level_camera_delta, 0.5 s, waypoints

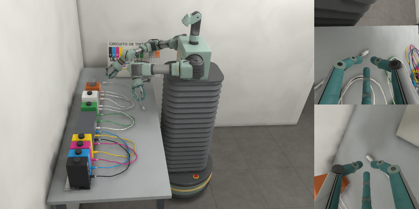R -347 1104 2034, -64 77 -8, 76 64 10, 24, tips 0 -20 146, 17 10 147, -17 10 147. L -66 1113 1713, 29 77 -57, 35 -64 -68, 24, tips 0 20 147, 17 -10 147, -17 -10 146. Base. Camera 1181, 3 56 83, 100 -4 0

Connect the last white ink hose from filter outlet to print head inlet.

R480560496500500500499t500500500i500500500m501500500 L512551482500511500499t500500500i500499500m500500500 B500500500
